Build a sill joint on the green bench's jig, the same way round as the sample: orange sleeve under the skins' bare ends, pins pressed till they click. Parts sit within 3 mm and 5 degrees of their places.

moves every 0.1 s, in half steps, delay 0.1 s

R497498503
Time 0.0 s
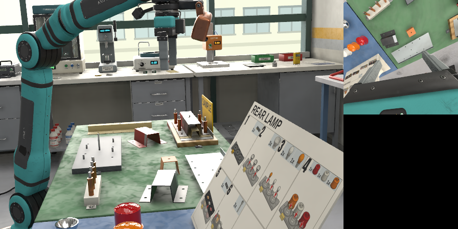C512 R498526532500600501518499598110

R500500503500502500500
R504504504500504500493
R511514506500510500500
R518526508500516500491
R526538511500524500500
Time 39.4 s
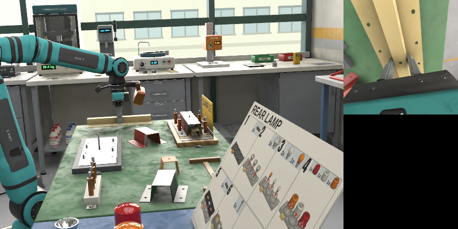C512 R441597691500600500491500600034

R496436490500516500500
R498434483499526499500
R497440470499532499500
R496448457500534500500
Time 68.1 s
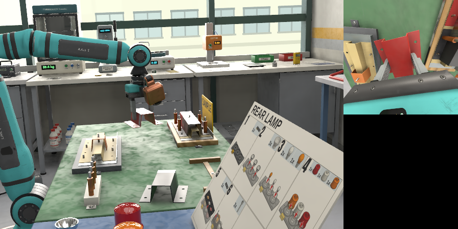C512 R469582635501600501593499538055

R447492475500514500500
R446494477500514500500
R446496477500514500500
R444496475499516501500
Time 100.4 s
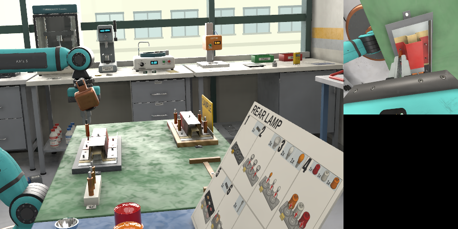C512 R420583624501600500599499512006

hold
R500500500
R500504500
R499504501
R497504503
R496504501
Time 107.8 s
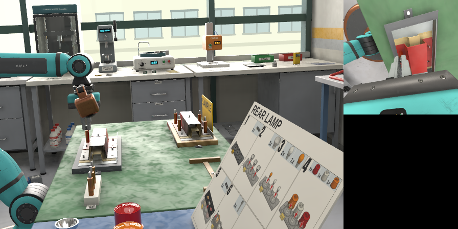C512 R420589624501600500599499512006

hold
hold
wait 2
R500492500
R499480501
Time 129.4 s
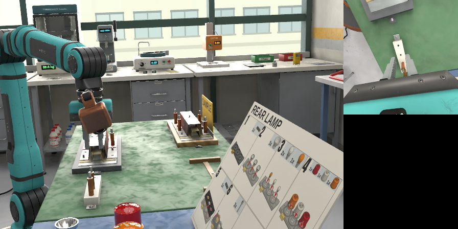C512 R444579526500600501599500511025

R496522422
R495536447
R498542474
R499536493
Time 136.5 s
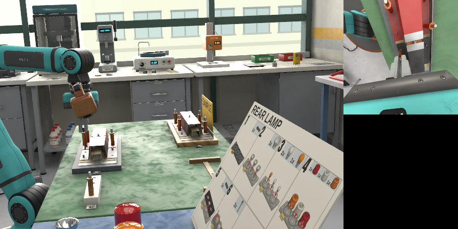C512 R423584594500600499599500512006

hold
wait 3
R500498497
R500500497
hold
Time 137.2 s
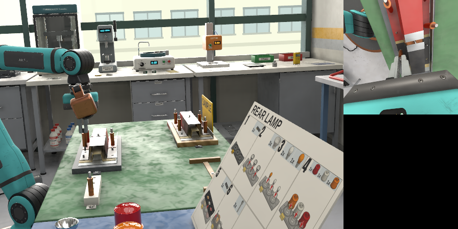C512 R423584594500600499599500512006

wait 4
R499500499
hold
R499500499
R499500499
R499502499
hold
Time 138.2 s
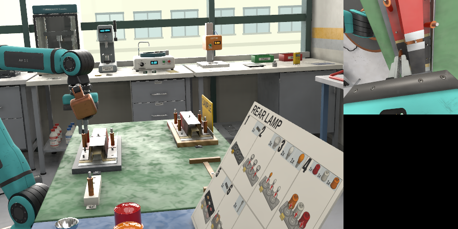C512 R423585594500600499599500512006

R500502500
R499502501
R499502501
R500502500
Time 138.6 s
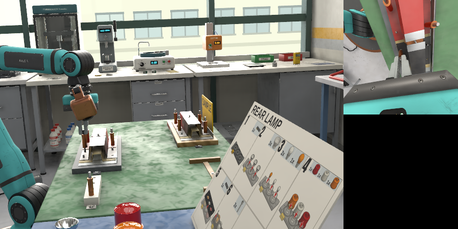C512 R423585594500600499599500512006

R500504500
R500504500
R499504499
R499504499
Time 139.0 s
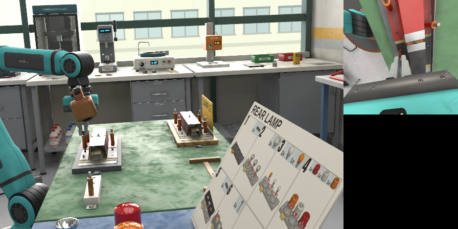C512 R423586594501600499599500512006

R499506499
R499508499
hold
R499506499
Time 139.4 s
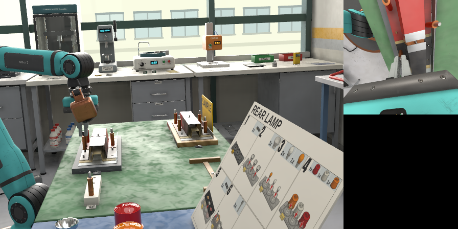C512 R423587594501600499599499512006

hold
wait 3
R500504500
hold
R500506500
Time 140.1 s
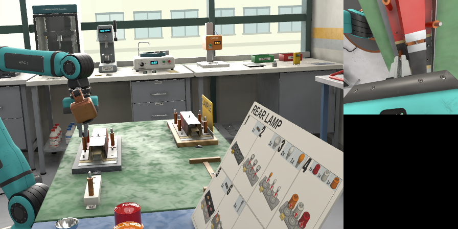C512 R423587594501600499599500512006

R500506500
R499508501
R499508501
R499510501
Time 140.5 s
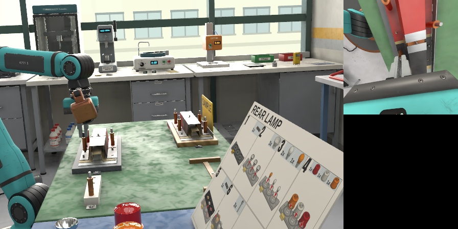C512 R423588594501600499599500512006

R497510500
R497512500
hold
R500514500
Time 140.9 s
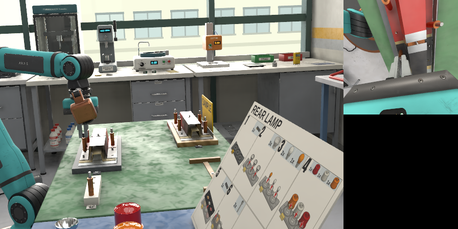C512 R423588594501600499599499512007

R500512500
R500512500
hold
R499510501
R499512501
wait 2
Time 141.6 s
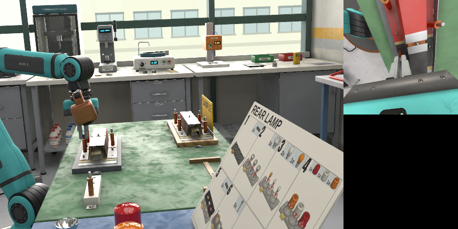C512 R423589594501600499599499512007

R500512500
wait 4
R500508500
R500504500
R499500501
R499498501
R499494501
R496494501
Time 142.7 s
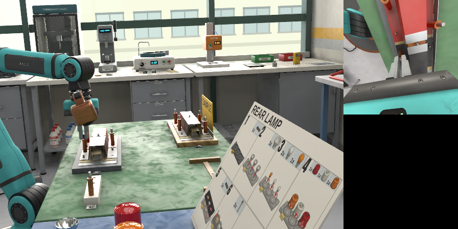C512 R423589594501600499599500512006

R496492501
hold
hold
hold
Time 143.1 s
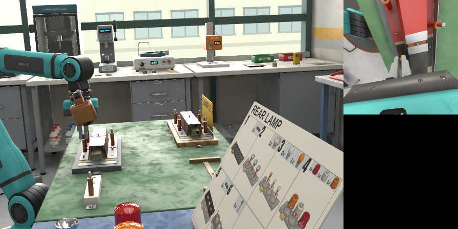C512 R423589594501600499599499512007

hold
R499498501500500500500
hold
hold
hold
R500498500500500500500
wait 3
R500498500500500500515
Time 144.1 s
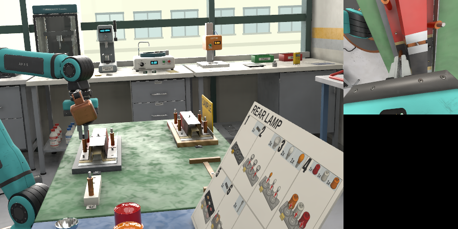C512 R423589594501600499599499512006

hold
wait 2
R497500500
hold
hold
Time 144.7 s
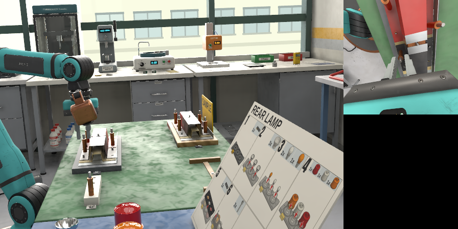C512 R423589594501600499599499512021

R500498500
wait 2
R500490500
R501478499501500501500
R500464497
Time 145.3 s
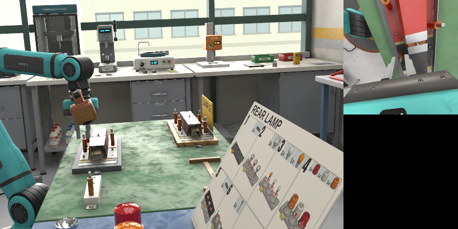C512 R423588594501600499599499512021

R500454492501500501504
R507454469
R514462441501500501497
R519478420
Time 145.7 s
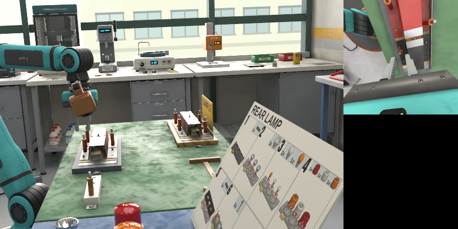C512 R424580589500600499599500512023

R521492410
R522498406
R522500403
R524498402
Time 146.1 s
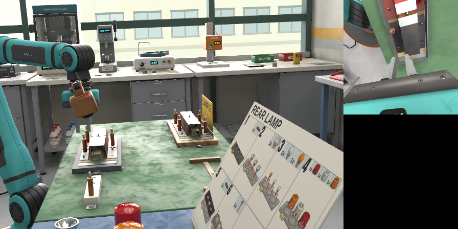C512 R428579573500600500599500512023

R524500402500500500505
R524500399
R524502396500500500497
R524500399
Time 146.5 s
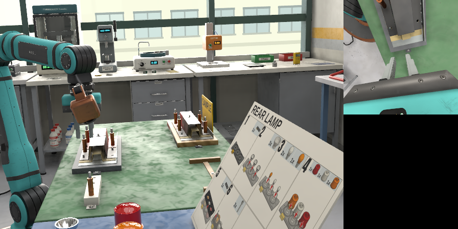C512 R433579555500600501599500512028

R522500403
R521500405
R519500403
R521502405
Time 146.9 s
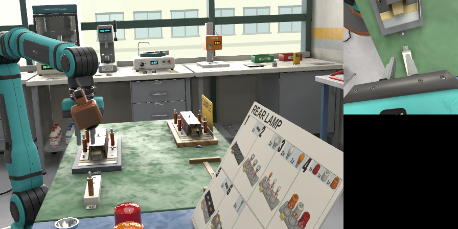C512 R437580538500600501599500512025

R521504407
R521502407
R521498407
R522496403
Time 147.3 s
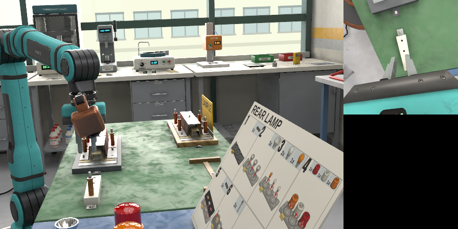C512 R441580521500600501599500512025

R522500406500500500504
R520508413
R517518424
R510532449499500501497
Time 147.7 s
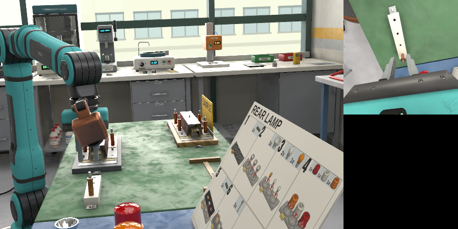C512 R445582505500600502599500512029

R502542473
R497538494
R497528503499500499500
R498514504
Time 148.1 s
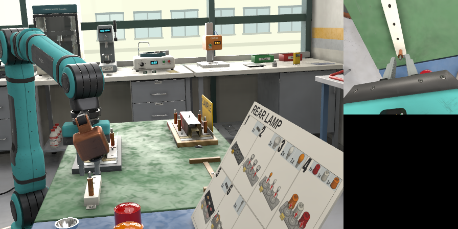C512 R446589501499600501599501512026

hold
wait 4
R497496503
R498496504
hold
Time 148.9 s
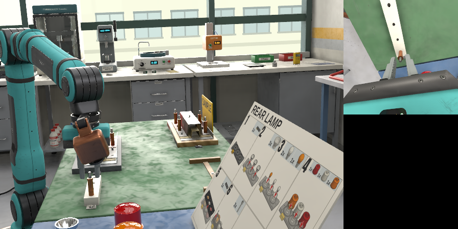C512 R446589501500600501599500512026

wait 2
R497498503
R496498501
hold
R497500500
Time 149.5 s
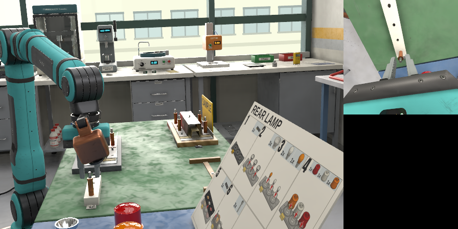C512 R446589501500600501599500512026

hold
R499498501500500500474
hold
hold
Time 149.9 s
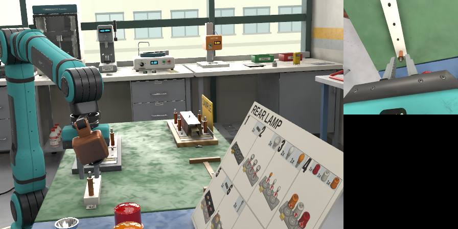C512 R446590501500600501599500512015

hold
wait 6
R497492503
R497486503
R497472503
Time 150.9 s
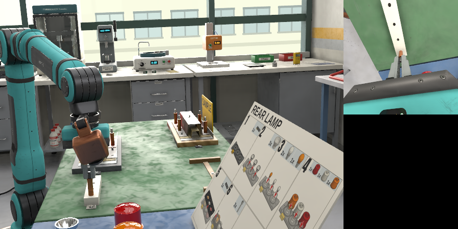C512 R446589501500600501599500512006

R499460501
R500444500
R500434500
R500424503
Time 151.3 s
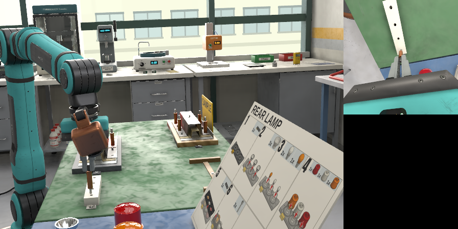C512 R446582501500600501599500512006

R500422511
R500430530
R501444548
R503464565
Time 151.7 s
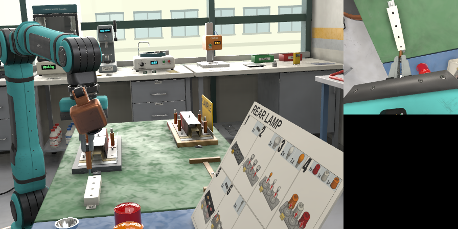C512 R446570504500600501599500512006

R503480574
R503492579
R500494579
R500496579
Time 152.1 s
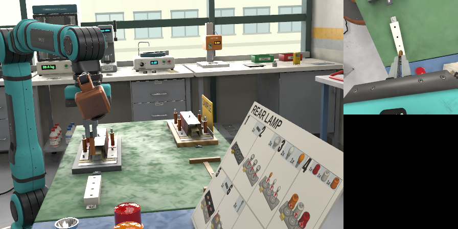C512 R447566516499600501599500512006

R500496579
R501498581
R503500579
R501500581
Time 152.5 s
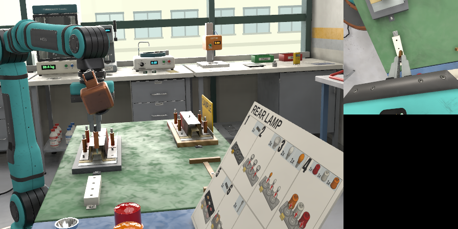C512 R447566530499600501599500512006

R501502581
R500498582499502499500
R501498581
R498498581
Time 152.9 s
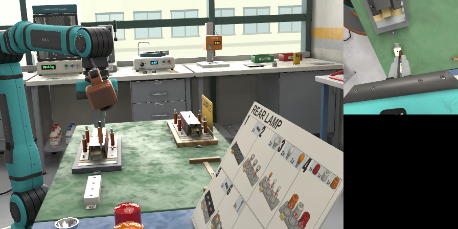C512 R447567544500600500599500511006

R498500581
R498498581
R501496584
R502496582
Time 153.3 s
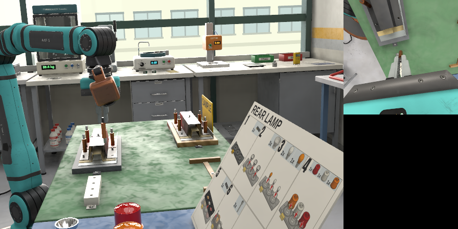C512 R447567559500600500599500511006

R501498581
R501498581
R500502579
R502514569
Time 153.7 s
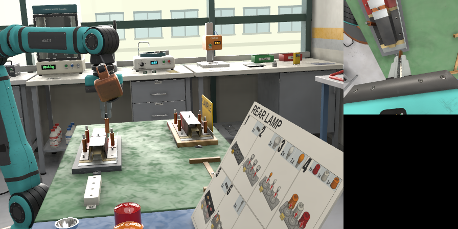C512 R448567573500600500599500511006

R501532554
R500552530501500499500
R498564513
R498562504
